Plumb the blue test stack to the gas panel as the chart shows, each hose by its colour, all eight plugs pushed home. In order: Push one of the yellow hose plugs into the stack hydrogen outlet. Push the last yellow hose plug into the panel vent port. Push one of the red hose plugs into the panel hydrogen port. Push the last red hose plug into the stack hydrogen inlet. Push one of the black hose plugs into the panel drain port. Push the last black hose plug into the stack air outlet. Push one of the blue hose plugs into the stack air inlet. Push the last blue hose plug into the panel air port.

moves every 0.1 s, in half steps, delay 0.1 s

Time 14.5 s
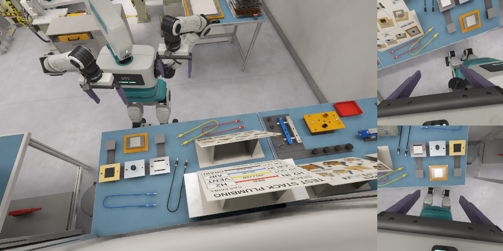C563 R403671372498600496400499507128e342640402 L481670412500600499400500507128e513638468

hold
R500496500 L500496500
R500482500e500482500 L500482500e500482500
R500466500e498464499 L500466500e500464500
R500454500e500456500 L499454502e500456500
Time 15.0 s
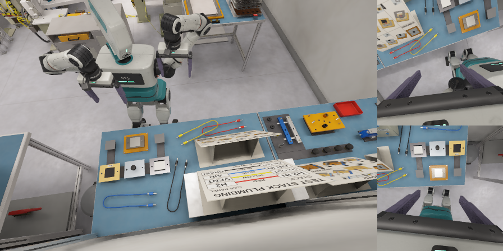C563 R403668372498600496400499507128e342638402 L481667412500600499400500507128e513636468

R500448500e506456502 L500448500e497454497
R500450500e506456502 L500450500e497456497
R500458500e502458501 L500458500e500458500
R500462500e498460499 L500462500e502460501
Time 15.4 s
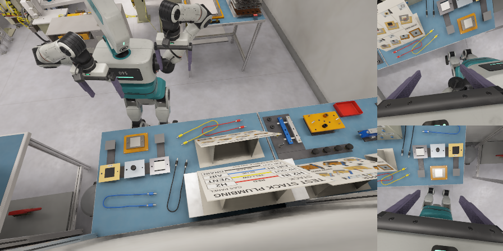C563 R403657372498600496400499507128e343629402 L481656412500600499400500507128e512626467

R500462500e498460499 L500462500e502460501
R500468500e494462498 L500468500e503462503
R500484500e493474496 L500484500e504476501
hold
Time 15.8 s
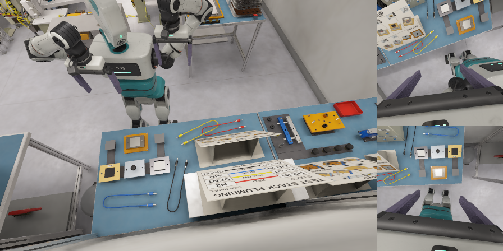C563 R403650372498600496400499507128e342620402 L481648412500600499400500507128e513617468

hold
hold
hold
hold
hold
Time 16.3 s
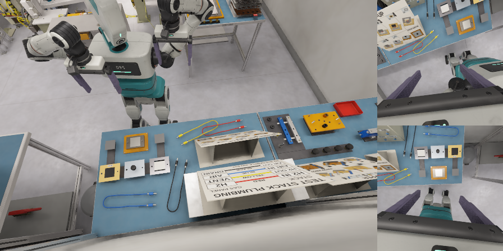C563 R403650372498600496400499507128e342619402 L481648412500600499400500507128e513616468

R506500502503500497500
R511502506504502493500
R518504510505502488500e490502500
R525504513508502484500
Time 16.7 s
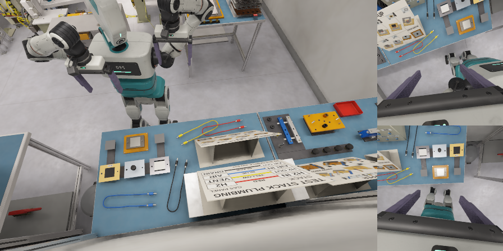C563 R404650373502600498400502508128e341619401 L481649412500600499400500507128e513616468

R533502520512504479500e486502499
R538500523515506476500
R544496528519508471500e478506495
R550490533524510468500e475506495
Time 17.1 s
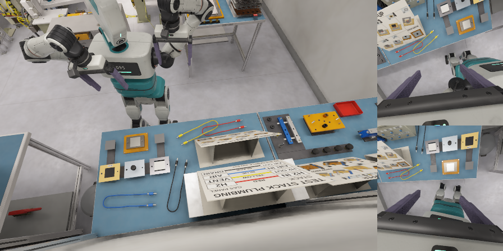C563 R412651377518598507402517512128e338620401 L481648412500600499400500507128e513617468

R554482539528512466500e473508496
R557472541533516463500e468512495
R557458541539520459500e465514495
R554442542544522459500e463516495
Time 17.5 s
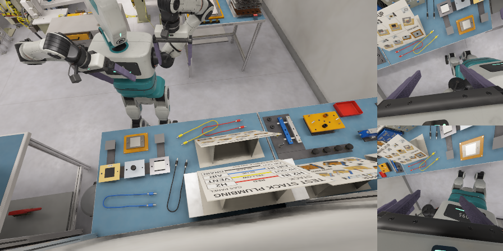C563 R423646385545586525412537529128e332622400 L481649412500600499400500507128e513616468

R552428538551524457500e460518495
R547414528558528457500e457520496
R538402513566530458500e456522497
R527390496573532459500e454524499
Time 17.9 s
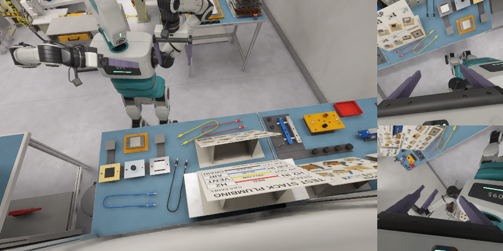C563 R433630393574553542434543562128e324625399 L481648412500600499400500507128e513616468

R513386475581534461500e453526500
R501388449589536464500e452528502
R485396423593536465500e452530505
R472412399599534468500
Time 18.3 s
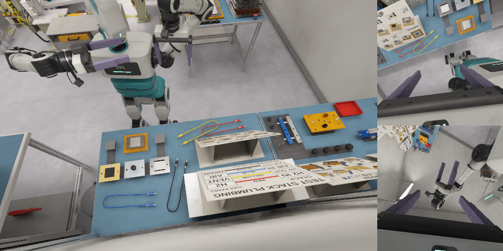C563 R435607386593504537463506593128e314630400 L481648412500600499400500507128e513616468

R458438378604534471500e452532507
R445468359610534474500
R436506351613532476500e452530515
R427546349616530479500
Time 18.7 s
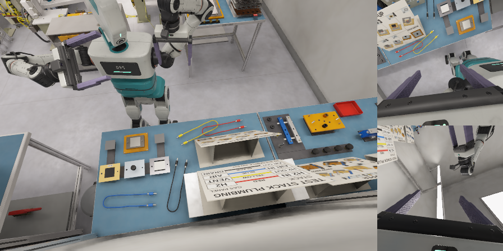C563 R426597359595469499480438576128e303637401 L481648412500600499400500507128e513616468

R419584356619532481500
R414612372616534484500
R407622395605536488500e464506535
R399618422594538492500
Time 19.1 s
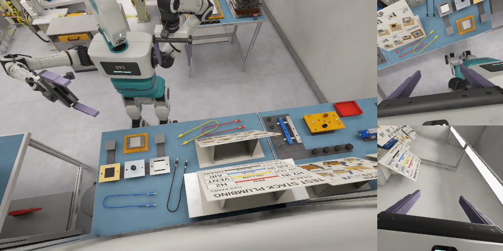C563 R408617331585480452480402505128e293643405 L481648412500600499400500507128e513616468

R391610444586542493500
R383602463580544494500
R379598483575546494500
R380596505570546493500e478488542
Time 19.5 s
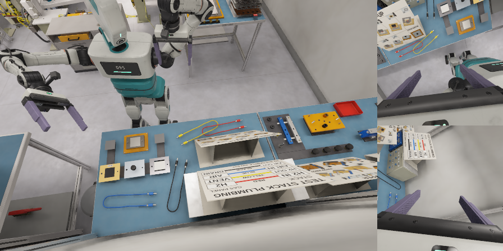C563 R385639320565517426467418452128e286643414 L481648412500600499400500507128e513617468

R384594524566546492500
R392588540562546491500
R397582553560544493500e484496536
R407576563558542493500
